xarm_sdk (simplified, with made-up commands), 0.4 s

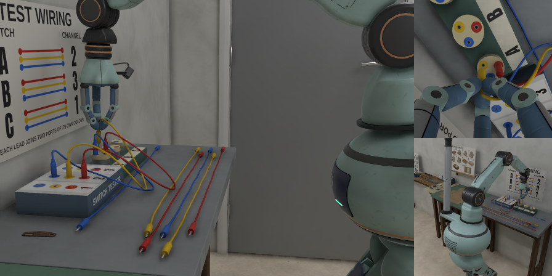R 607 -51 126, 5 0 -100, -49 87 -2, 0, tips 0 -10 148, 6 3 148, -5 2 148. Base. Camera 224 885 308, 13 -97 -22, -99 -14 0
arm.set_servo_cartesian([607.2, -51.4, 126.0, -178.6, 2.5, -150.6])
arm.set_gripper_position(0)
arm.move_thumb(0.0, -10.4, 148.1)
arm.move_index(6.1, 3.0, 148.3)
arm.move_middle(-4.8, 1.9, 148.1)
base.move(0.0, 0.0, 0.0)

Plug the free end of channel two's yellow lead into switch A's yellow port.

arm.set_servo_cartesian([604.7, -51.7, 120.0, -178.7, 2.5, -150.6])
arm.move_thumb(0.0, -1.6, 143.8)
arm.move_index(-5.3, -3.3, 141.8)
arm.move_middle(7.0, -3.6, 141.6)
base.move(0.1, 0.0, 0.0)
